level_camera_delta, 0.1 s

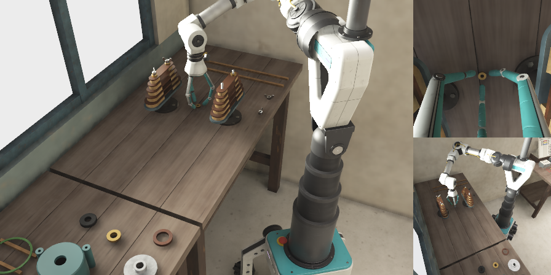R -64 1030 1500, 0 100 0, 46 -1 -89, 38, tips 0 -25 199, 22 13 199, -22 13 200. Base. Camera 1051, -2 63 78, 100 3 0

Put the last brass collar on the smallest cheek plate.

R501511501500499501501i500500500m500500500
